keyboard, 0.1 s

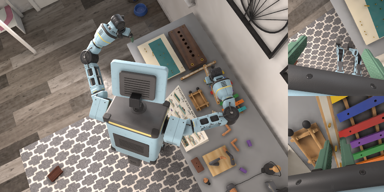R 287 1783 639, -1 100 1, 97 0 25, 17. L -328 1515 909, 0 100 1, 94 0 -33, 110. Base. Camera 1926, -12 95 30, 99 12 0

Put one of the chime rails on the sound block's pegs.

R> x8 B 16 12 1.0
